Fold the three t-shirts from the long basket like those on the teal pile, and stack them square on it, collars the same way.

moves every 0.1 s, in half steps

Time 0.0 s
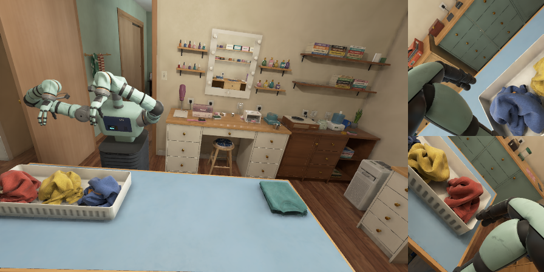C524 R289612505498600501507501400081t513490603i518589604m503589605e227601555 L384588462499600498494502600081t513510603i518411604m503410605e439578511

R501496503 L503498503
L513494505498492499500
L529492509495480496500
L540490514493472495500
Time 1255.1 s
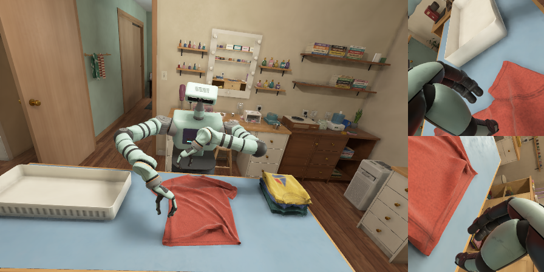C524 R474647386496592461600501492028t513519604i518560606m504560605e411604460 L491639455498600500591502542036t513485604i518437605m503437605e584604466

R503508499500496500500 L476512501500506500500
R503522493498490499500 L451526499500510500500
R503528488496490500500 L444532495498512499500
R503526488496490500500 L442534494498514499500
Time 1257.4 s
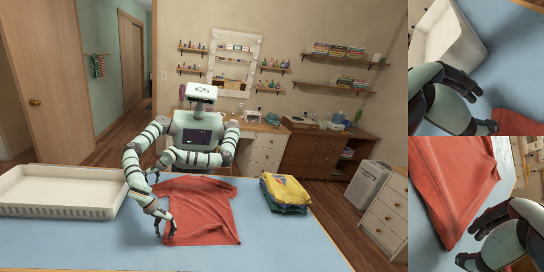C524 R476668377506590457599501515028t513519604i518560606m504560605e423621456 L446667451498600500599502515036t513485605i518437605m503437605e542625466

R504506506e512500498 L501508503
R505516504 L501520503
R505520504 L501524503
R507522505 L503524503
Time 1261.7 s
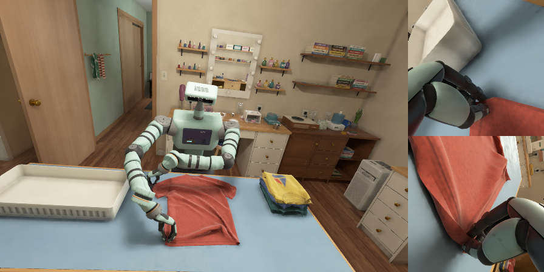C524 R478674378504589455599503515000t513535603i517547604m503548604e425623456 L449671451496600500599504515000t514464603i519453605m503455604e545629466

R517474507495504507500t502514494 L542442508499500508500t501486494
R517474507494504509500 L548446509499500508500
R517480505494502509500 L551450508500500506500
R514484503 L541462506500500504500
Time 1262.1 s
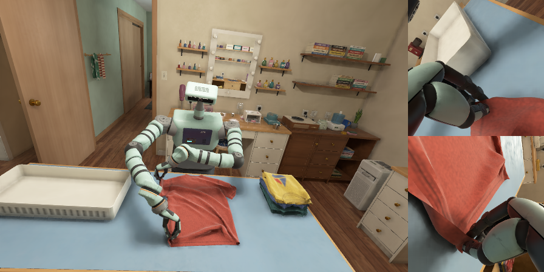C524 R481669378498588452599509513000t513535603i517547604m503548604e425619455 L459659452490599499598510516000t514463603i519453605m503456604e557625464

R507492505499502502500 L520482504
hold
R501496503
hold
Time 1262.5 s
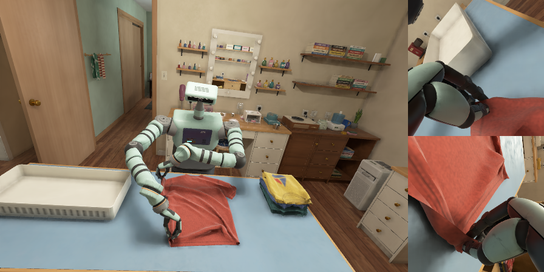C524 R482669378497588452599509512000t513535603i517547604m503548604e425619455 L461658452490599499598510516000t514463603i519453605m503456604e560624464

hold
hold
hold
hold
hold
L503496503
hold
hold
L501498503
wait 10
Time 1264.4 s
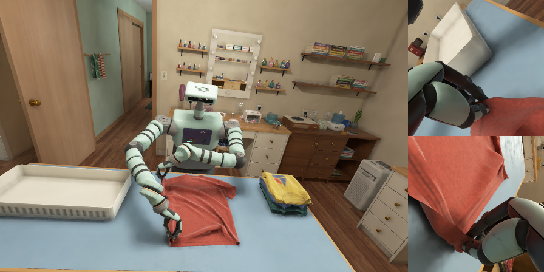C524 R482669378497588452599509512000t513535603i517547604m503548604e425619455 L461659452490599500598510516000t514463603i519453605m503456604e560624464

R509490504497500503500 L528482505500500504500
R519486506495502507500 L555468509500500506500
R526484506494502509500 L565466509499500508500
R526486506495502507500 L568472508499502508500
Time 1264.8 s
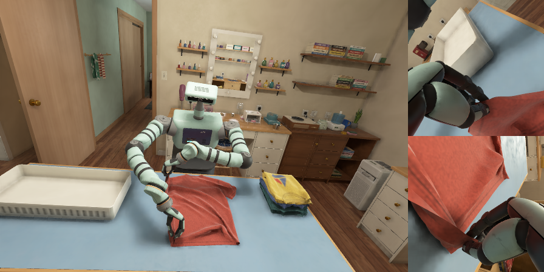C524 R485667378494586450598514511000t513535603i517547604m503548604e427616455 L470654453485599499598515516000t514463603i519453605m503456604e571623464

R524488505495502507500 L568480508501502507500e571512516
R521490506495502507500e522484494 L571486507501500507500
R523492507495502507500 L571492507500500506500
R526494506494502509500 L570498509500500506500
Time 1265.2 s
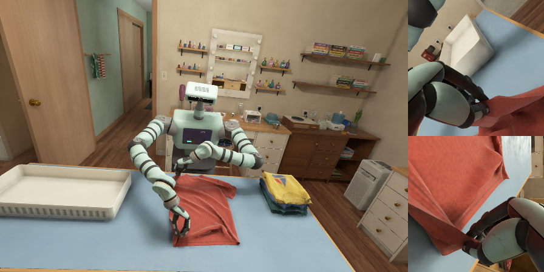C524 R490665379488584447598519508000t513535603i517547604m503548604e430613454 L485651454479598498597521515000t514463603i519453605m503456604e587625469

R523498507494502509500 L567506510501500507500
R521500506495502507500 L567514510500500506500
R521502506495502507500 L563520508500500506500
R519504506495502507500 L562524508500500506500
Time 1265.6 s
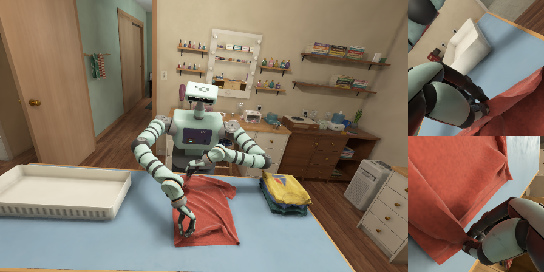C524 R495666380483581444597525506000t513535603i517547604m503548604e434611453 L499654456474596498595526515000t514463603i519453605m503456604e603630478

R517506505495502507500m501497499 L557530508500500506500
R517506505495502507500 L552534506500502506500e544534550
R516508504495502507500 L545538505500502506500
R516510504494502509500 L542540504500500506500
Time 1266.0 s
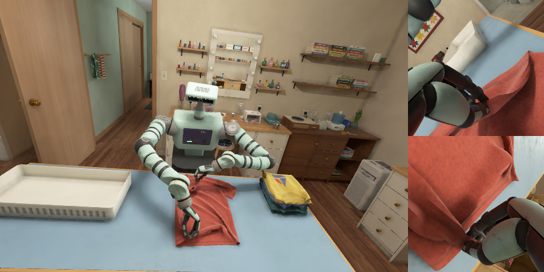C524 R499668380477578441595530504000t513535603i517547604m504547604e438611452 L511662457468595498594532514000t514463603i519453605m503456604e614637490

R513510505493502508500 L537542504500500506500
R509510506495502507500 L530542506500500504500
R505504504 L517526505501500503500
hold
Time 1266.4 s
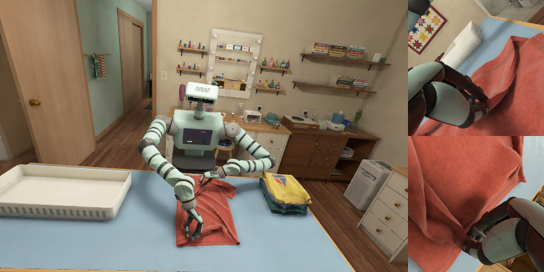C524 R501670380473575439594535501000t513535603i517547604m504547604e442611452 L518670457464593498592536515000t514463603i519453605m503456604e618641499

R497496503498500499500
hold
hold
hold
hold
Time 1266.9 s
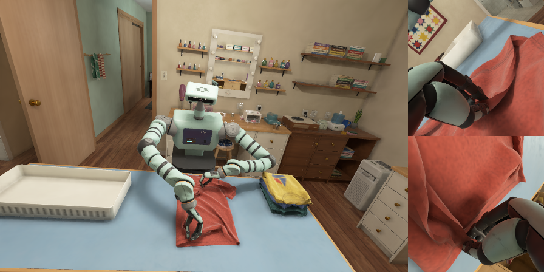C524 R501670380473574439594535501000t513535603i517547604m504547604e442611452 L518670457464593498592536515000t514463603i519453605m503456604e618641499

R499498504 L497496503
R497498503 L495496502
R497498503
hold
hold
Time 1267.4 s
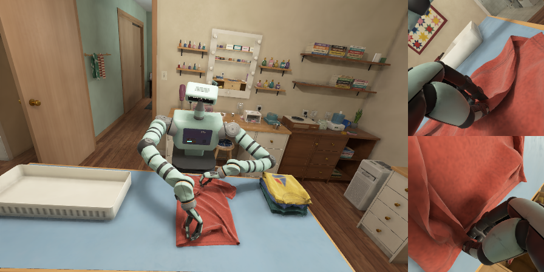C524 R501671380473574439594535501000t513535603i517547604m504547604e441611452 L517670457464593498592536515000t514463603i519453605m503456604e618641498

R503498503 L507498503
R507498503 L516500504
R509496504 L518500503
R507496505 L518498503
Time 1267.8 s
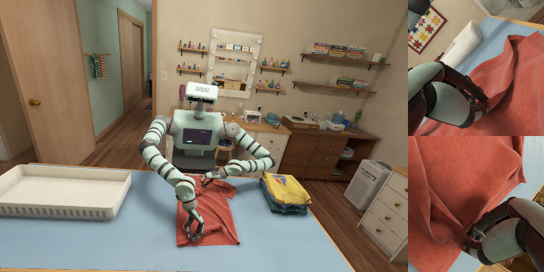C524 R502671380473574439594535501000t513535603i517547604m504547604e443612452 L520670457464593498592536515000t514463603i519453605m503456604e620641500

R503498503
L501498503
hold
hold
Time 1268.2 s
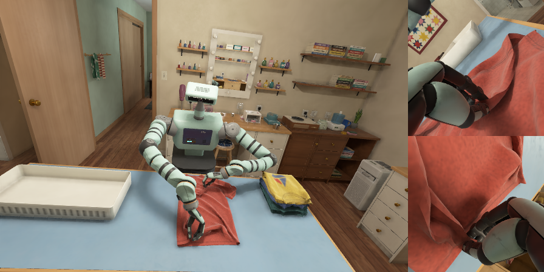C524 R503671380473574439594535501000t513535603i517547604m504547604e443612452 L522671458464593498592536515000t514463603i519453605m503456604e621640502

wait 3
R499496504
R503496503t501512495i500491497 L503496503t500489496i498511496m501502499
R505496504t500504499i500497499m499500500 L507496503t500497499i498505498m500499500
R507496505t500493501i500505501m499506501 L510498502t499510501i499495499m500491501
R507496503t499492501i500504501m500504501 L510498502t499508502i499498500m500495501
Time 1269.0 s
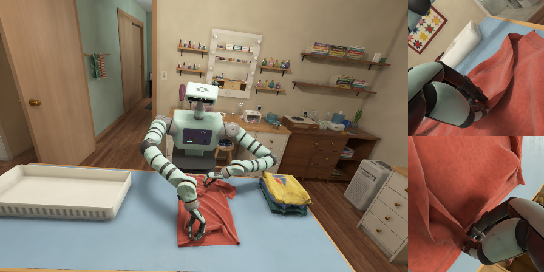C524 R504671380473574439594535501002t513534603i518548605m503549604e444612452 L524671458464593498592536515000t513465603i518452605m503453604e622639503

R507496503t499485501i500510500m500509501 L507496503t499514502i500492500m500490501
R507496505t500494501i500503500m500502500 L507496503t500506501i500496500m500497500
R507496505500500500500t500493500i500507500m500506500 L507496503t500508500i500493500m500493500
R507496505t500498500i500502500m500502500 L509496504t500501500i500499500m500499500
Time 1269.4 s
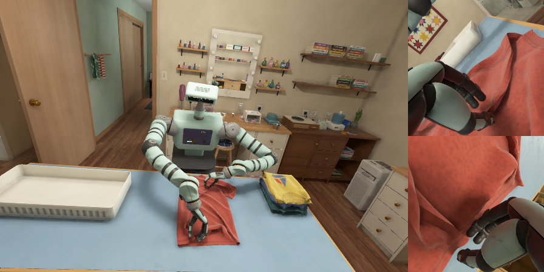C524 R506671381473574439594535501019t513523604i518555605m503555605e446612452 L526670458464593498592536515018t513476605i518445605m503445605e623639504

R507494503t500493500i500507500m500507500 L512496503t500506500i500494500m500494500
R509492504t500498500i500502500m500502500 L512494503t500502500i500498500m500498500
R511490504t500495500i500505500m500505500 L512492503t500507500i500493500m500493500
R509488504 L512488503t500507500i500494500m500494500
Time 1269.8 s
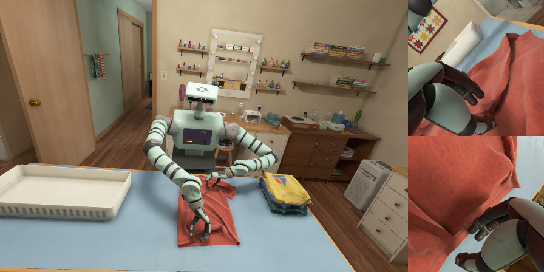C524 R509670381473575439594535501029t512519604i518560605m503560605e448612452 L529670458464593498592536515027t513480605i518440605m503440605e625637506

R502478505501502496500i500503500 L507478503501498496500
R500468506505504493500e498484499 L501466503501496492500
R498464506506504491500 L499462502501496492500i500499500m500499500
R497464507506502490500 L499460502501496492500
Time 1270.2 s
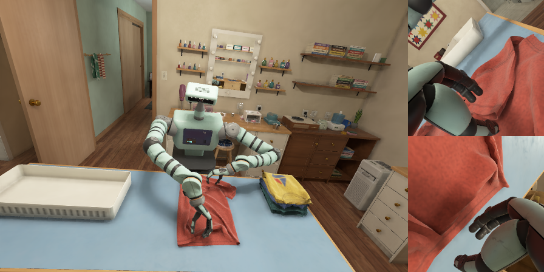C524 R509665382475577442595531500034t512516604i518563605m503563605e448609452 L530664458468595498593532517038t513486605i518436605m503435605e626631505

R497462507506502490500 L499460502502496490500
R498462506506504491500 L497462503504496491500
R498464506506504491500 L497462501503496493500
R498466506504504491500 L499464502501496492500
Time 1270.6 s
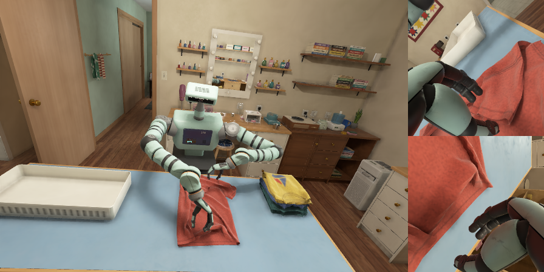C524 R510657383479582446597524499034t512516604i518563605m503563605e445606452 L531656458475597499595525521038t513486605i518435605m503435605e626624502

R498478506502502494500 L499478502
L497490501
hold
hold
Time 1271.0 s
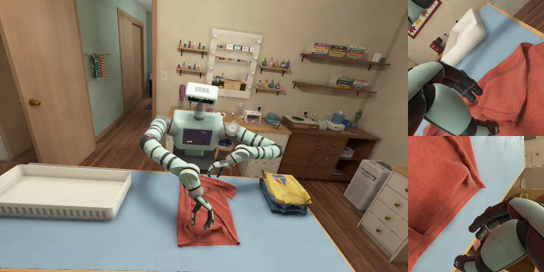C524 R510655383481583447598522498034t512516604i518563605m503563605e444605452 L531653458477597499595523522038t513486605i518435605m503435605e626621501

R487478521504504495500 L521480491498494495500t500499500
R475456540509510489500 L542462480498490488500
R471448546512510487500 L548456478497488486500t500495499i500503500m500501500
R471450546512510487500e452466511 L548458478496488488500t500498500i500502500m500502500
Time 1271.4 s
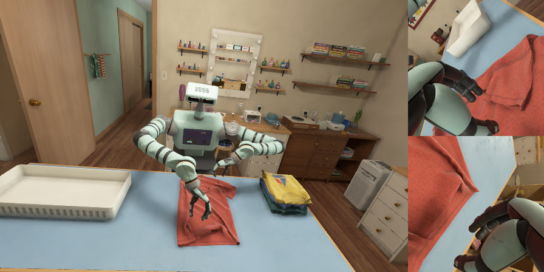C524 R506648390483586452599516494035t512516604i518563605m503563605e435600453 L539647454484599496595517527037t513485604i518436605m503435605e629614504

R473452545512510487500 L550458477496490488500t500495500i500503500
R475452546512510487500 L552458478497490486500t500500501i500501500m500502500
R472452547513510488500 L551458475499488487500t500501500
R471450544513510490500 L549456475496488488500t500501500m501500500
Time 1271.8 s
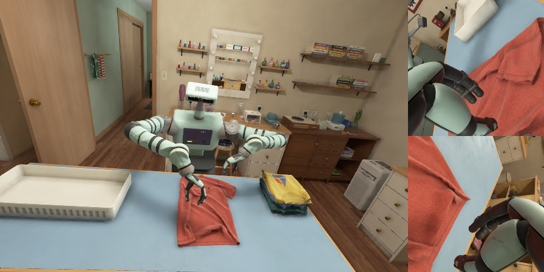C524 R501639400488591461599507487035t512516604i518563605m503563605e424592457 L552638449494600493593509535032t513483605i518438605m503438605e630606508

R473450545511510489500 L548456476496488488500m500501500
R475454550513510488500 L545460475496490488500t500499500m500499500
R483466562515508491500 L525476458494496489500i500501500m500501500
R494480573515504495500 L505492439490504492500i500499500m500499500
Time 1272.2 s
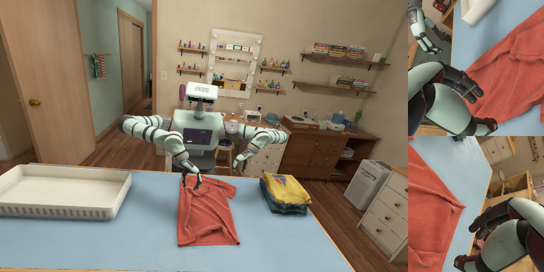C524 R496630412493595469598500480035t512516604i518563605m503563605e414587462 L562630441502599489591502541032t513483605i518438605m504438605e630602508

R502486576517504496500e485476516 L496498429489506496500t500495499i500502500m500502500
R505486578519504497500 L496500429489506496500t500499500i500501500
R504486581517504496500 L495498431487506495500t500495499i500503500
R503486583517504496500 L494498431487506495500t500501500i500501500m500501500
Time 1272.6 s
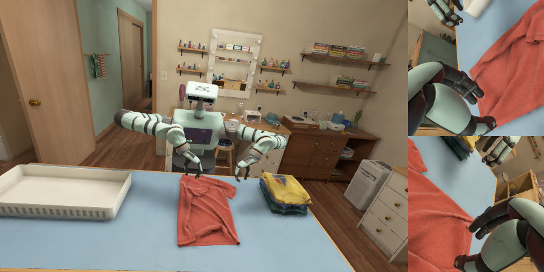C524 R497628429495598481597500477035t512516604i518563605m503563605e410581466 L561630425505598482593502536028t513480604i518440605m504439605e624606497

R502486581517504496500 L494498431487508495500
R506490576516504498500 L495502431489508496500
R525502566513502499500 L492514441489506496500
R546516553509498499500 L487528447490506498500
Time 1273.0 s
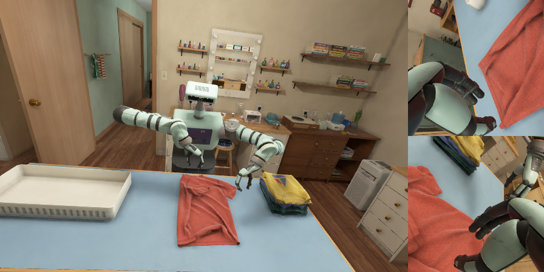C524 R500627446497600492597501474035t512516604i518563605m503563605e409578468 L560631409507596474595501531028t513481604i518441605m504440605e617610487

R554524548505496498500e545496479 L488534450492506499500
R555526546505498498500 L487536452490506498500
R555524546505498498500 L487536452490506498500
R555522546 L486532454493506497500
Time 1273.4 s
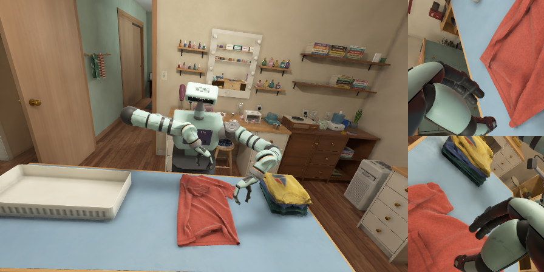C524 R513633456498600496597501476035t512516604i518563605m503563605e420577464 L558639397506595469597502526028t513481604i518441605m504440605e610616481

R552524547503498497500 L485534453493506497500
R547524543505496498500 L486532455490506498500
R528514526 L491518475
R507502509 L494504493496502499500
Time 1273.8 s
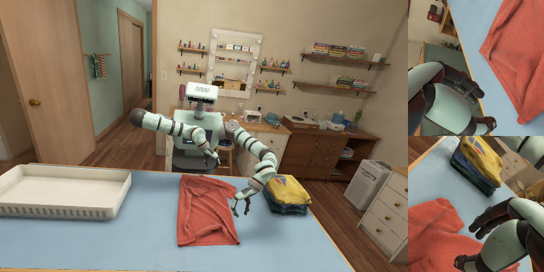C524 R523638464499600499598501478035t512516604i518563605m503563605e431577460 L555646388506593465598502522028t513481604i518441605m504440605e603620476

L495498502
hold
hold
hold
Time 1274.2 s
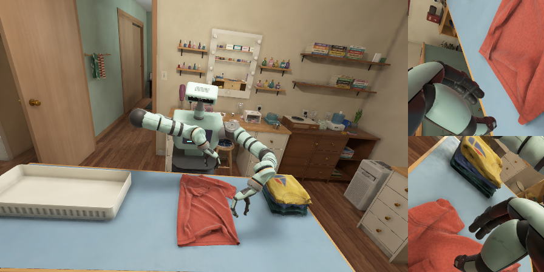C524 R523638464499600499598501478035t512516604i518563605m503563605e431577460 L555646388506593464598502521028t513481604i518441605m504440605e603620476

R500498500
R498498499
hold
R499498502
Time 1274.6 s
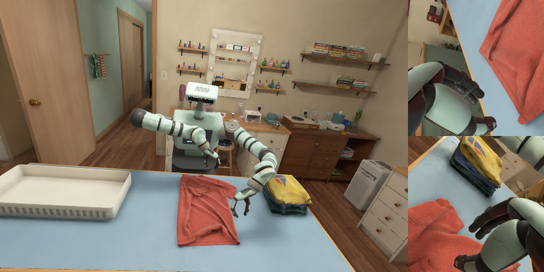C524 R523638464499600499598501478035t512516604i518563605m503563605e431577460 L555646388506593464598502521028t513481604i518441605m504440605e603620476

hold
hold
Le497488497
Le503468499
Le505458498
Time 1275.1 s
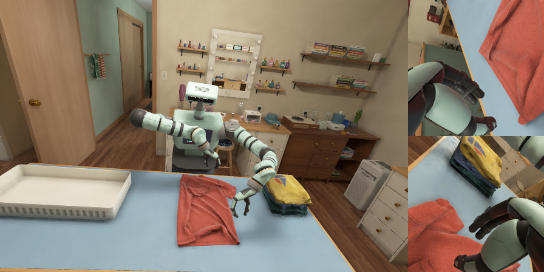C524 R523638463499600499598501478035t512516604i518563605m503563605e431577460 L555646388506593464598502521028t513481604i518441605m504440605e604617476

Le503456497
L499496502e501458498
Le496460499
hold
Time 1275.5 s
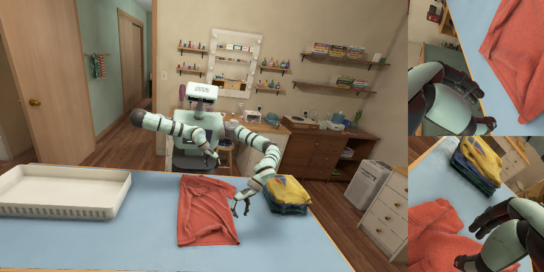C524 R523638463499600499598501478035t512516604i518563605m503563605e431577460 L555646388506593464598502521028t513481604i518441605m504440605e605607477

hold
hold
hold
R522512505500496500500 L499508497500504500500
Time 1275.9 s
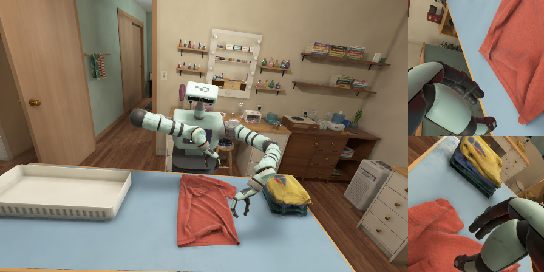C524 R523638463499600499598501479035t512516604i518563605m503563605e431577460 L555646388506593464598502521028t513481604i518441605m504440605e605606477

R545528507500492500500 L499520493498508499500
R553534506500490500500 L500526489498508499500
R553532506498490499500 L500526489496508499500
R553530508499488497500 L497524492496510500500
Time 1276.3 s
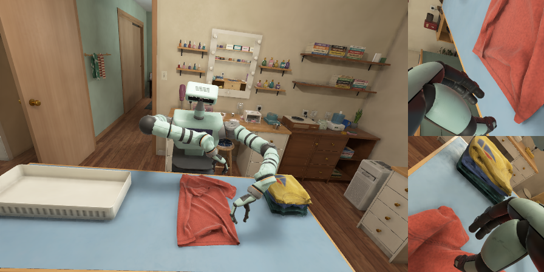C524 R535646464498600499599501487035t512516604i518563605m503563605e443583457 L555652385504592462599502514028t513481604i518441605m504440605e603611475

R550530509501488498500 L497522492497508501500
R551532508500490500500 L496522490496508499500
R552532506498490499500 L497526490496508499500
R553532508499490497500 L497526490496508499500
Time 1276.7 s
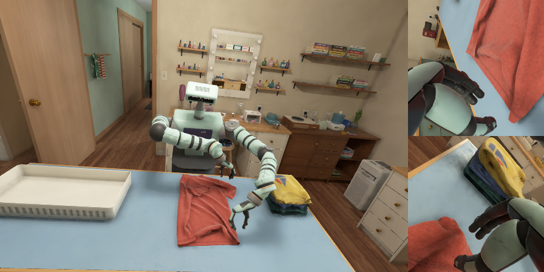C524 R547654465498600499600502495035t512516604i518563605m503563605e455590455 L554659382501591460600502508028t513481604i518441605m504440605e599616473

R553532508499490497500 L497522490496508499500
R547532506499492497500 L497520497498508499500
R543532505499494497500 L497516501500506500500
R541532506498496499500 L497514501500504500500
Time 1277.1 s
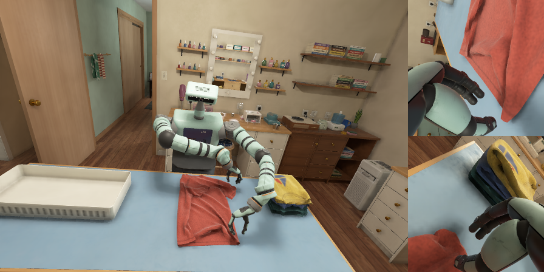C524 R558662466499600499600501501035t512516604i518563605m503563605e466599456 L554664381499591459600502502028t513481604i518441605m504440605e596619472

R538530507500496500500 L497512501498504499500
R524516505 L497506501
R506502502499500497500
hold
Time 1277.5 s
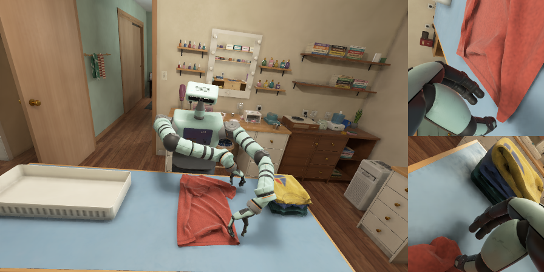C524 R562666466499600498600501502035t512516604i518563605m503563605e471603457 L553665380499591458600502500028t513481604i518441605m504440605e595621471

R497496503
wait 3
R499496504 L499496504
hold
hold
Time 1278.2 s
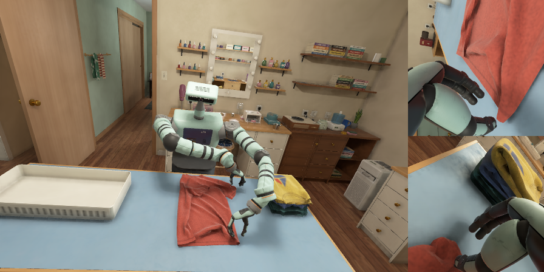C524 R562665466499600498600501502035t512516604i518563605m503563605e471603457 L553665380499591458600502501028t513481604i518441605m504440605e595621471

hold
R497508503 L499504504
R497516503e504510500 L500514506
R499520504 L500518506e495508496
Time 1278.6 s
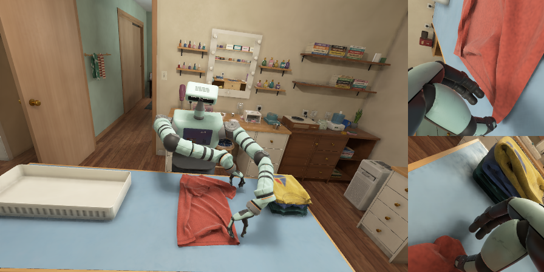C524 R562668466499600498600501502035t512516604i518563605m503563605e472604457 L554668381499591458600502501028t513481604i518441605m504440605e595622472

R499520504 L500516504
R497518503 L502514505
R497520503 L501518507t500501500i500499500
R497520503 L500516504
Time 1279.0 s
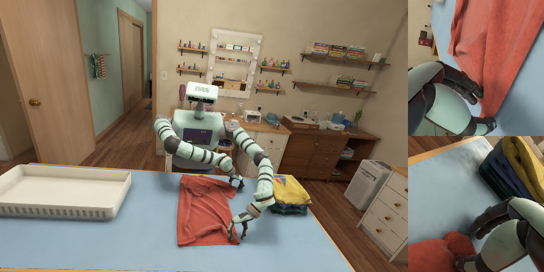C524 R562674467499600499600501502035t512516604i518563605m503563605e472607457 L554673381499591458600502501029t513481604i518440605m504440605e595624472

R497518501 L500514504
L499508504
R499500504 L499502504
hold
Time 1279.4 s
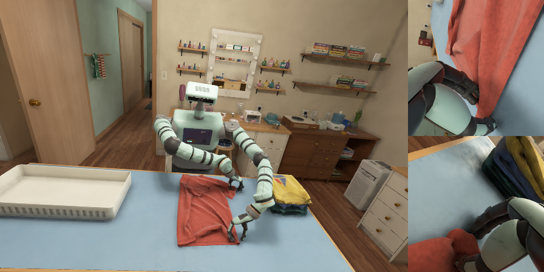C524 R562675467499600498600501502035t512516604i518563605m503563605e473609458 L555674381498591458600502501029t512482604i517440605m504440605e595625472

hold
Rt501502500i500497500m500497500 Lt500498500i501501500m500502500
Rt501505500m500498500 Lm500501500
Rt501502500i500498500m500498500 Lt501492499i500504500m500502500
Rt501506499i500497499m500498499 Lt500501500i501500500m500499500
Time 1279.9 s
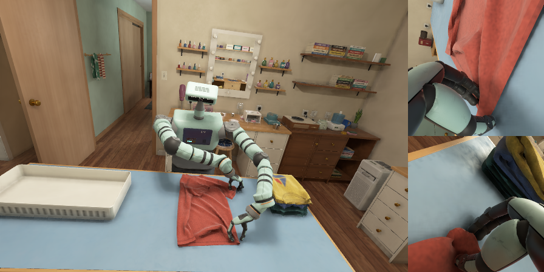C524 R562675467499600498600501502031t512517604i518560605m503561605e473608458 L554674381498591458600502501024t513477604i517441605m504441605e595625472

Rt501501500i500499500m500499500 Lt500494499i500503500m500502500
Ri500501500 Lt500502500i501501500m500501500
Ri500501501 Lt500497500i501502500
Lt501491498i500507499m500503499
Rt500502500i500498500m500497500 Lt500501500i501501500m500502500
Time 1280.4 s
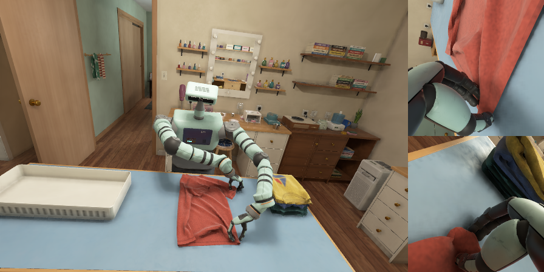C524 R562675467499600498600501502029t512518604i518560606m503560605e473609458 L554674381498591458600502501016t513473603i517444604m504444605e595625472

Rt501504500i500497499m500498500 Lt500503501i501499501m500500501
Rt501511498i500492498m500496499 Lt500498500i500502500m500501500
Rt502518495i500489497m500495498 Lt501488497i500507499m500504499
Rt502517495i500489497m500494498 Lt501487496i500508498m500505498
